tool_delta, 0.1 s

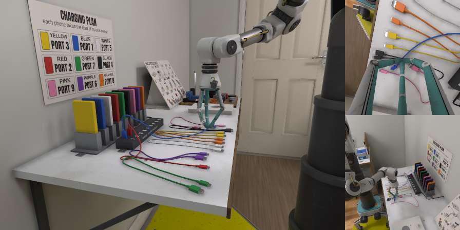R 137 263 852, 0 100 0, -89 0 45, 0, tips 0 -8 200, 4 2 201, -3 1 201. Base. Camera 286, 0 25 97, 100 2 0

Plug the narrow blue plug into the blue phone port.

R498500505500500500521t500516494i478487489m523488489 B500500500
